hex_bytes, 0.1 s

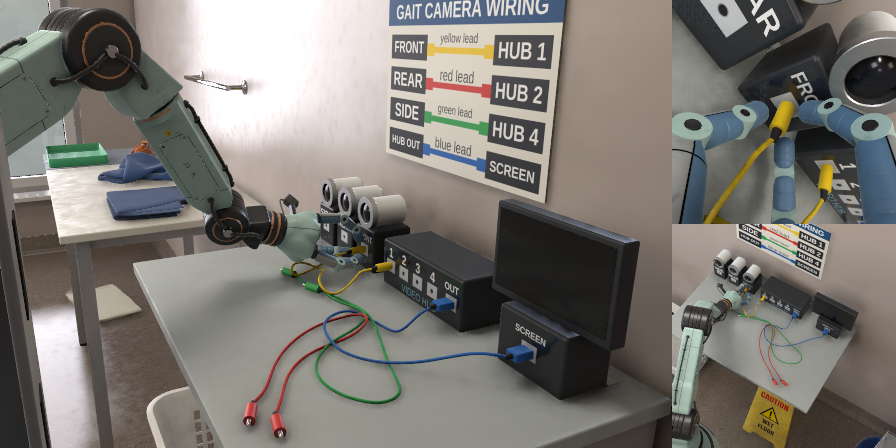R 31 382 1100, 86 36 36, 50 -48 -72, 28, tips 0 -22 147, 19 11 147, -19 11 146. Base. Camera 427, 0 29 96, 100 0 0

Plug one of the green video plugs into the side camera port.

83081F7BB8257EC7E8CC4800800800800800800800800800800800800
